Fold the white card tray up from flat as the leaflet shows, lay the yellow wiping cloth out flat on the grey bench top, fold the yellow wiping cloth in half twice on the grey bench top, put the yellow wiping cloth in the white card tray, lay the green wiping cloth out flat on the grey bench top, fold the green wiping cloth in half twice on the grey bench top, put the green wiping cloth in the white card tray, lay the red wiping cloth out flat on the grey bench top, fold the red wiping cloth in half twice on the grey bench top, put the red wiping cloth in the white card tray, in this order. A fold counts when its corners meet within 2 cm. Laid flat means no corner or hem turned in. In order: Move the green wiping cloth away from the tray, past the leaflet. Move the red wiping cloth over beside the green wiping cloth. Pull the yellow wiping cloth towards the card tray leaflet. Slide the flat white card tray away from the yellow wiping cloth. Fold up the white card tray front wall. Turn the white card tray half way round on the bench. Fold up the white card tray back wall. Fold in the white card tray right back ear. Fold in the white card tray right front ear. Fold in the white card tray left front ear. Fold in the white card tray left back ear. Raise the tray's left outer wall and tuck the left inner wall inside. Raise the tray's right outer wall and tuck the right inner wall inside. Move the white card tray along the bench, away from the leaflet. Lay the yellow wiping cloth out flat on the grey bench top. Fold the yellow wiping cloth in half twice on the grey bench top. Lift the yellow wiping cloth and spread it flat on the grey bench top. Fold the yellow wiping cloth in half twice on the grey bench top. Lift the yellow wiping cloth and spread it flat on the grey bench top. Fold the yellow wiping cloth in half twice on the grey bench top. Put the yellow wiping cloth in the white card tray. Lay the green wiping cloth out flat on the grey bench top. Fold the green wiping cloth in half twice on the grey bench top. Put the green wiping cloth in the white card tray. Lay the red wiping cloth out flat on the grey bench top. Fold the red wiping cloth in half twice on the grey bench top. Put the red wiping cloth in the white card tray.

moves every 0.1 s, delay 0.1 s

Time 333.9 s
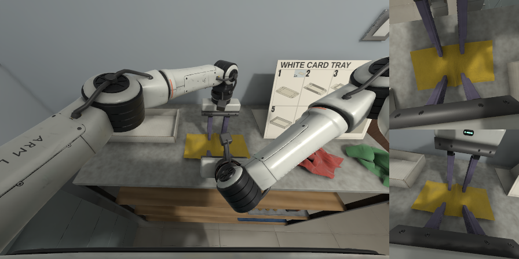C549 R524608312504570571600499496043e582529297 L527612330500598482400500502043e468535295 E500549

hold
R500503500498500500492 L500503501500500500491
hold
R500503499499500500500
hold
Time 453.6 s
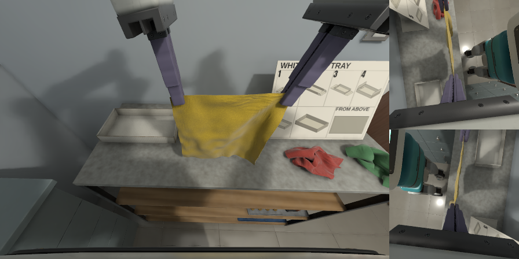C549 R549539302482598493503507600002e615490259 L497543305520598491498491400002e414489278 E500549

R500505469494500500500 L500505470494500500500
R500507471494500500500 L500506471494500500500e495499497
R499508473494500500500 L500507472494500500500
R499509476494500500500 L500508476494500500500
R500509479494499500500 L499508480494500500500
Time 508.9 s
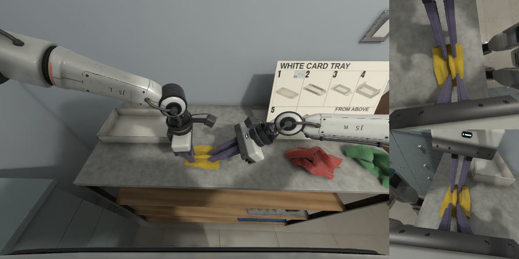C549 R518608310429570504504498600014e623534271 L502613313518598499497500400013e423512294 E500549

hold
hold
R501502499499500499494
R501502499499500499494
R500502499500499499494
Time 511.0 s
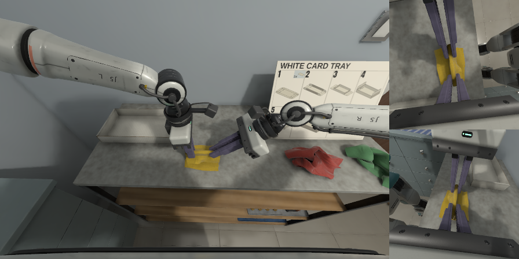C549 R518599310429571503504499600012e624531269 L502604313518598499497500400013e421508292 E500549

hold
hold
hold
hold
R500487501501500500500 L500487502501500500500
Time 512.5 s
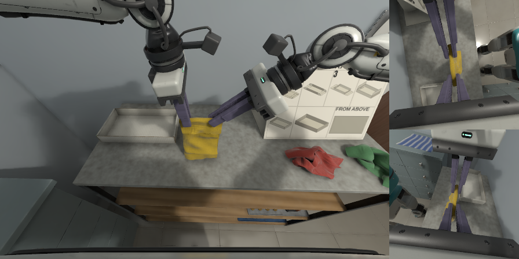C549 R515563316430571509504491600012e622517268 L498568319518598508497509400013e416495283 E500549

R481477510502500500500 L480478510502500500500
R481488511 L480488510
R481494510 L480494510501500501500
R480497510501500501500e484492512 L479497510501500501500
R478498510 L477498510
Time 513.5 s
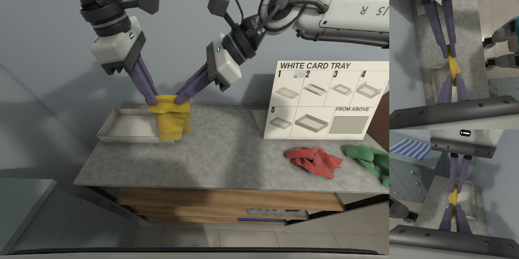C549 R490553327430570511503488599012e602508283 L474558330519597512498513401013e400496275 E500549

R470499511 L469499511
R469499511 L469498511
R468500510 L468499512501500500500
R466500510501500500500 L466500511
R467500510 L466500510
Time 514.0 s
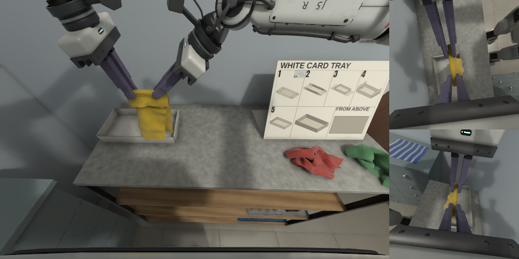C549 R473553332430570512504487599012e586506290 L457557336518597514498514401013e392500270 E500549

R479500506 L479500506
R493501502 L493500502
hold
hold
hold
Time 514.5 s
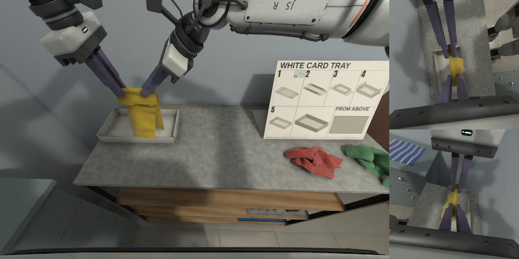C549 R465553334430570513504486599012e577506293 L449557338518597514498514401013e388502268 E500549

hold
hold
hold
hold
hold
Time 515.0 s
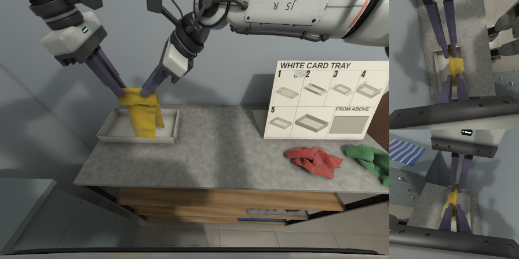C549 R466553334430570513504486599012e578506293 L450557338518597514498514401013e388502268 E500549

hold
hold
R500500490499500500500e502494497 L500500490499500500500e497497494
R499500480497500500500 L499500480497500500500
R499499477496500500500 L498500477496500500500
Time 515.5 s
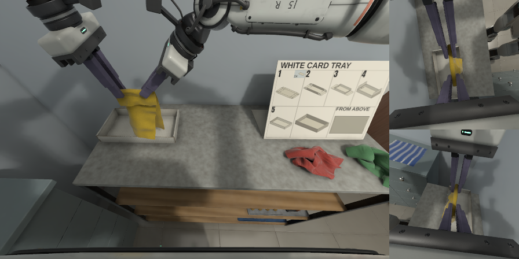C549 R466553332430570512504487599012e578505292 L450557335518598513498513401013e388501267 E500549

R499500480496500500500 L498501480496500500500
R499502485496500500500 L499502485495500500500
R500502490496500500500 L499501489496500500500
R501504493 L499504493497500500500
R501507496499499500500 L499507496
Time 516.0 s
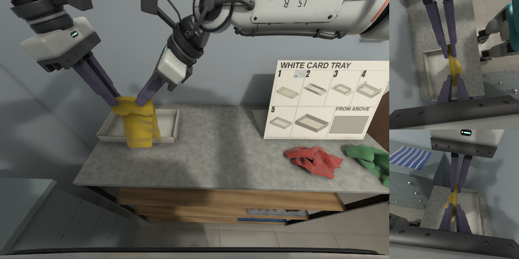C549 R465553323430571507504494600012e580503291 L449558326518598506498507400013e385502264 E500549

R500511498499500500500 L500511498
R500514499499500500500 L500514498499500500500
R500514499499500500500 L500515498
R500511500 L500513500
R500510503501500500500 L500511504501500500500
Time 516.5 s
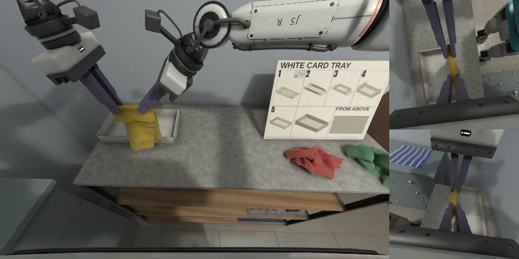C549 R465560322430571506504496600012e580506292 L449564325518598504498505400013e384504264 E500549

R500509508502500500500 L500508508502500500500
R500507514503500500500 L500507514503500500500e503499504
R501506518503500500500 L500507518503500500500
R501506520503500500500 L501506520503500500500
R500506520503500500500 L501506521504500500500
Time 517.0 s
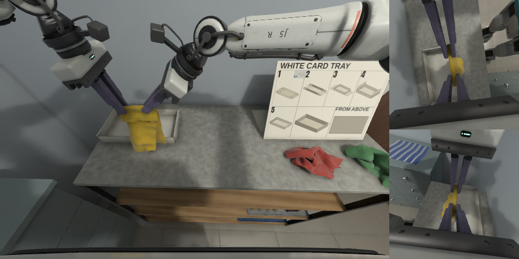C549 R465564329430570509504492600012e579510294 L449569332518598508498508400013e385506266 E500549

R500506519504500500500 L501506520504500500500
R500506518504500500500 L500505518504500500500
R501505519504501500500 L500505519505500500500
R501506520504501500500 L500505519504500500500
R500507520504500500500 L500506520504500500500
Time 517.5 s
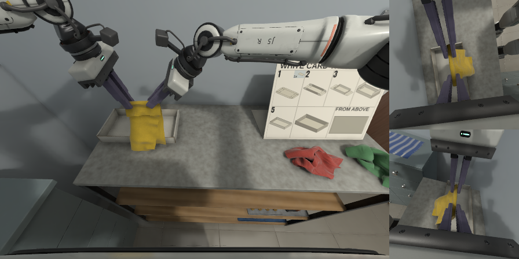C549 R465567339430570514504485599012e577514296 L449572342518597515497516401013e388507270 E500549

R500507519504500500500 L500507519504500500500
R501508518504500500500 L501509518504500500500
R500508518504500500500e493505502 L501509517504499500500e505501505
R500511518503500500500 L501510517503499500500
R500512517503501500500 L500510517503500500500
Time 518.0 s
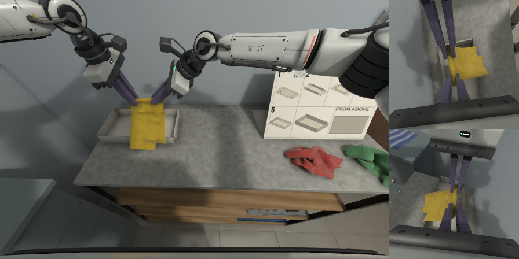C549 R465571349430569518503478597012e573518297 L450576352518596521498522403013e390509274 E500549

R501513515504501500500 L500513516504500500500
R501513513 L500512514504500500500
R501508508502500500500 L500508508
R500503503
L500500500
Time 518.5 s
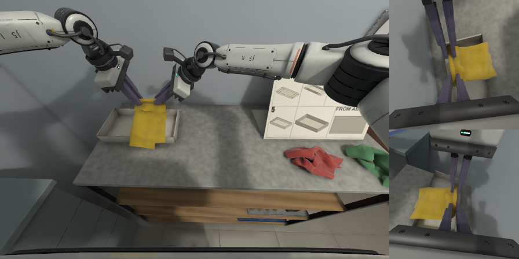C549 R466577355430568521504474596012e571523298 L450581359518595526498527404013e393511277 E500549

hold
hold
hold
R500489491498500500500 L500490491498500500500
R499478482497500500500 L499479483497500500500
R500474478496500500500 L499474479496500500500
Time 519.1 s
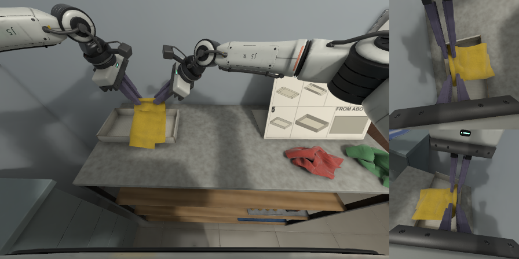C549 R466574353430568521504475597012e572522298 L449578356518595524498525403013e392511276 E500549

R500476479496500500500 L500476479496500500500
R500476481496499500500 L500476480496500500500
R500475481496499500500 L500475479495500500500
R502473479495500500500 L501473479495500500500e501486493
R506470479495500500500 L504471480495500500500
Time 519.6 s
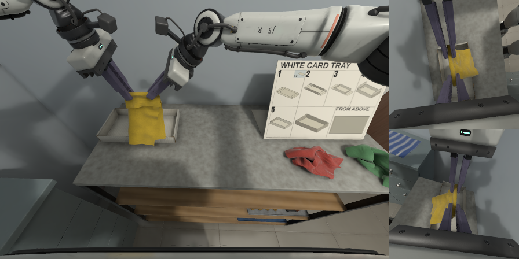C549 R465562343430569516504481598012e575512295 L449566346518597518498519402013e390506271 E500549

R511469479495500500500 L509469479495500501500
R515470479495500500500 L513469479495500501500
R518472481495499500500 L516471481495500500500
R519475484495499499500 L518474485495500500500
R523478488496500499500e518489489 L521478489496500501500
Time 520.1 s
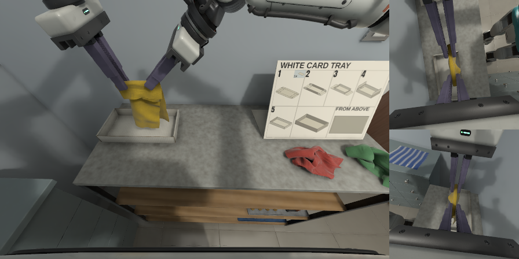C549 R472544332429570510504490599012e583504291 L456549334519598509498510400013e393498270 E500549

R528480491497500500500 L526481491497500501500
R534482492 L534483492498500500500
R538484493498500500500 L539484494498500500500e528485509
R541486494 L542485495
R542487494498499499500 L542486495499500500500
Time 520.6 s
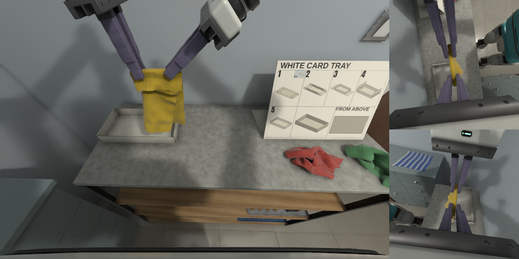C549 R489534327429570507505495600012e596502284 L473539330518598504498505400013e405490274 E500549

R539488494497499499500 L539488495498500499500
R535490494 L535490496498500499500
R527492497498500500500e515500488 L526493498
R518495498498500500514 L517495498499500500500
R508497500499500499503 L507497499
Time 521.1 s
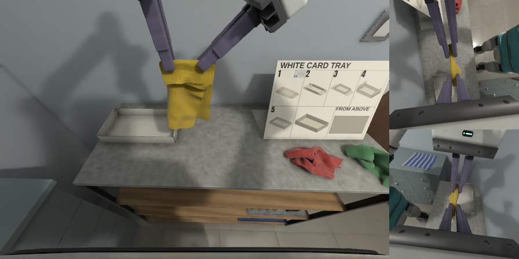C549 R508529325429570504504498600012e608503277 L492533328518598501498502400013e420486279 E500549

R503499501499500499518 L501500500
R501499501
R501499500500500500519
hold
R502498500500500500535
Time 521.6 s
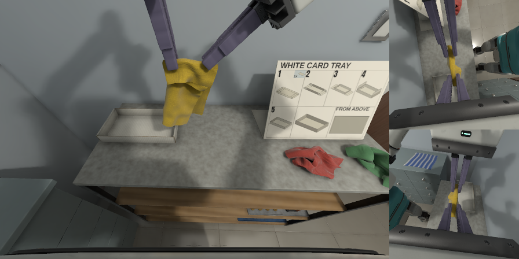C549 R510528325430571503504500600015e609503276 L493533327518598501498501400013e422486279 E500549

R506495500500500502500
R512491500500500504540
R519487500500500505500
R525484499500500505514
R526486499500500504500
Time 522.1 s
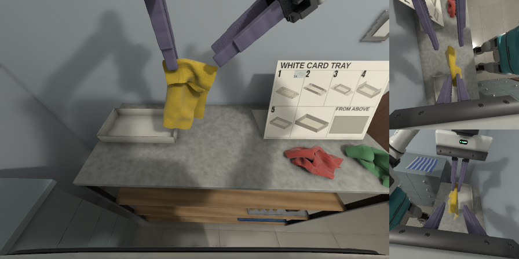C549 R516523325426567504504500600060e613505274 L493533328518598501498501400013e422486279 E500549

R524490499500499504500
R521496500500499505500
R518501501500500506500
R516505500500500507500
R515509499500500507504
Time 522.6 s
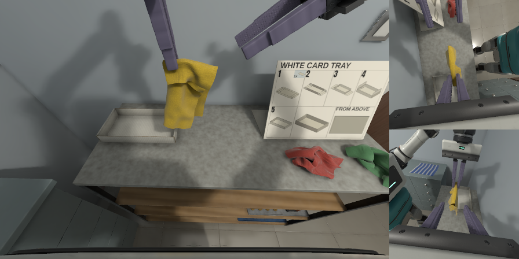C549 R528521324419559503504500600060e620510268 L493533328518598501498501400013e422486279 E500549

R515513499500500507500
R516515499500500506500
R516520500500500506500e512515486
R515523501500500507500 Le501498499
R514528501500500507500
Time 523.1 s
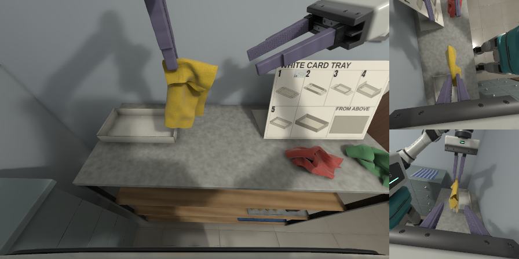C549 R537529324413548504504500600064e628519261 L493533328518598501498501400013e422485279 E500549

R513531500500500506506
R512535500500500506500
R511539500500500506500
R510543500500500506500 L500500500499500500500
R509542500500500506500
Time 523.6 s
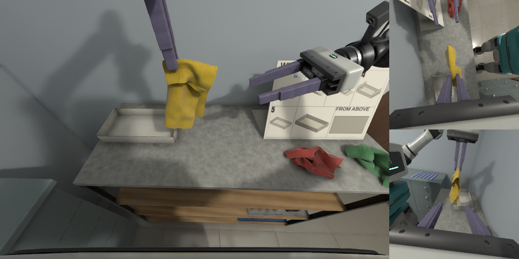C549 R543546324408538504504500600070e633530254 L493533328518598501498501400013e422485279 E500549

R506527500
R502510500500500501500
hold
hold
hold
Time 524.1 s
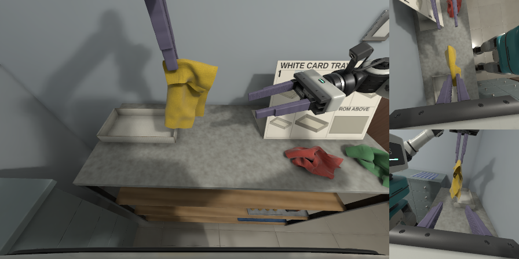C549 R546558324406533504504500600070e634535252 L493533328518598500498501400013e423485279 E500549

hold
hold
hold
hold
hold
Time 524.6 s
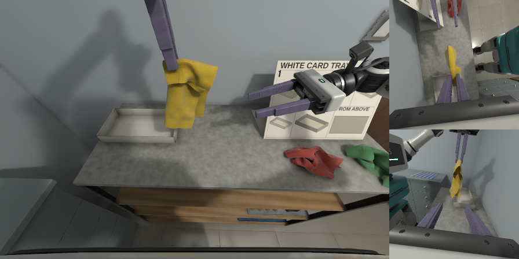C549 R546558324406533504504501600070e634534253 L493533328518598500498501400013e423485279 E500549

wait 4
R481509507500500500493
R462518513500500500486e488502526
R455520515
R458516513500500500481
R462515509
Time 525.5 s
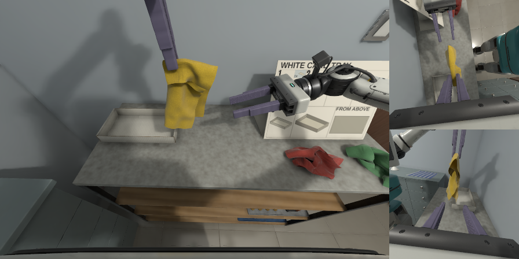C549 R531565329406533503504501600050e629535261 L493533328518598500498501400013e423485279 E500549

R465513507
R468512504
R471511501501501500496
R474510499
R477507500e490501511
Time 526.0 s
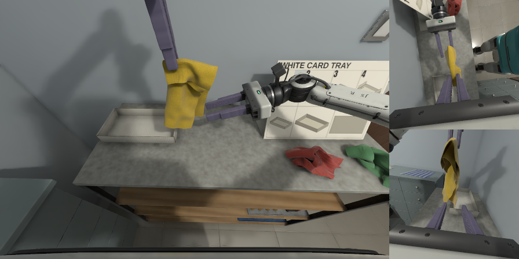C549 R513572332406533504504500600046e622539272 L493533328518598500498501400013e423485279 E500549

R483505501
R489504501
R494504499 L500500500
R498501500
hold
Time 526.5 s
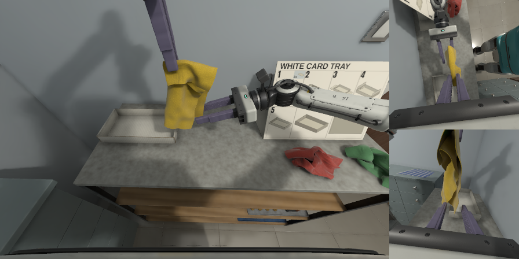C549 R505575332406533504504500600046e618541276 L493534328518598500498501400013e422486279 E500549

R501500500500500500460
R501500500500500500460
R500500500500500500460
hold
R500500500500500500474
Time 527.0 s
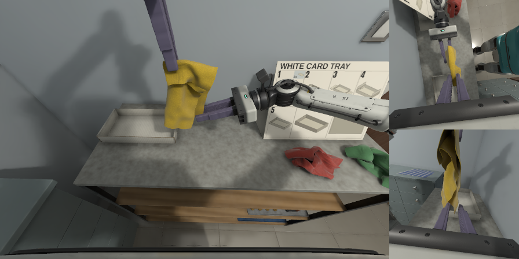C549 R506575332406533504504500600015e618541276 L493534328518598500498501400013e422485279 E500549

hold
hold
hold
hold
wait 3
R512494499499500494500
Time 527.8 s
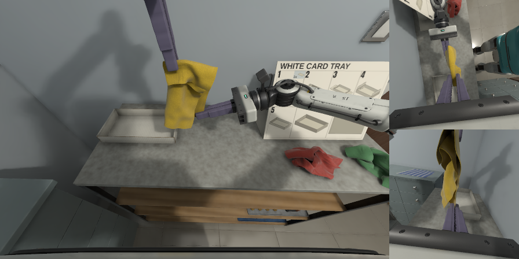C549 R506575332406533504504500600002e618541276 L493534328518598500498501400013e422485279 E500549

R524489498499500488500
R528484498500500486500
R526482497500499486500
R524480498500499486500e502468493
R524479498499500485500
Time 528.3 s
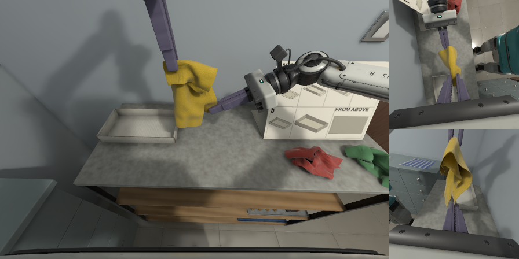C549 R518567331415552504504500600002e621529272 L493534328518598500498501400013e422485279 E500549

R525476497499500484500 L500499500
R525473496500500483500 L499497500
R524470496500500483500 L498497500
R522466498499499483500 L498496501
R518467499499499483500 L498495500
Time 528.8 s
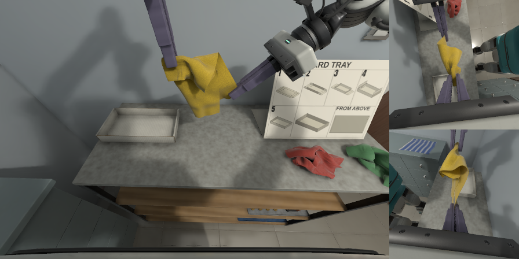C549 R529552329431573504505499600002e620511269 L492532328518598500498501400013e423485279 E500549

R514469500500500483500 L497495500500500500514
R508471500500500485500e478469505 L497493500500500498507
R503473500499500487500 L497491500500500496527
R502477501500500488500 L496489500500500495500
R503479501500500489500 L495489500500500496535
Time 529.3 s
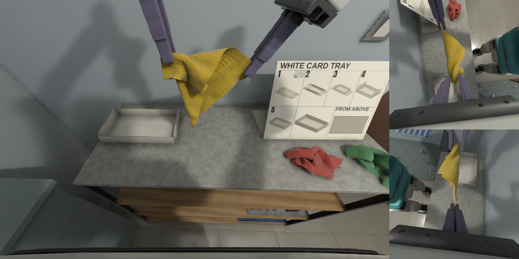C549 R535534329457590503504499600002e609496271 L491528328522598500498501400027e421485278 E500549

R503481501500500489500 L494489500500500496500
R502483500500500488500 L494492500500500495500
R499485500500500489500 L492497501500500491500
R496486500500500491500 L489502501500500487505
R493488500500500491500 L486504500499500486500
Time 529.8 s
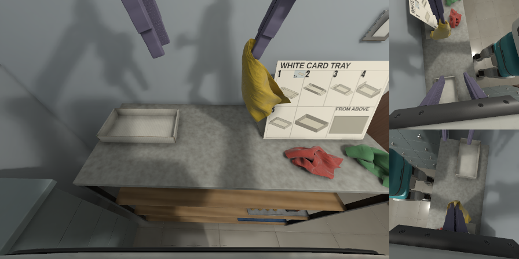C549 R536525329475597503504498600002e597487273 L488524328531595500498501400060e414487276 E500549

R490488500500500491500 L484506499499500486500
R488489500500500492500 L484508498500500485500e463521488
R488491500500500492500 L484509498500500485505
R492494500500500491500 L488509499499500486500
R496497501500500492500 L494511500499500486500
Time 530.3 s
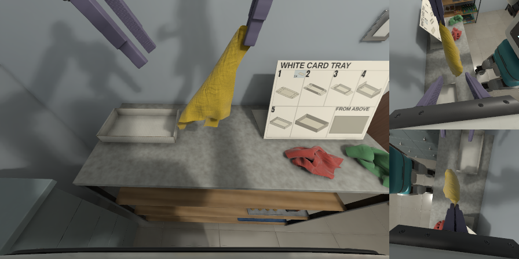C549 R530519329492600503503498600002e582481276 L479527327558581500498502400070e394498271 E500549

R498499501500500495500 L500514500499500484500
L503517499500500483500
L504520499500500483500
L504524499499500483500
L505529500499500483500
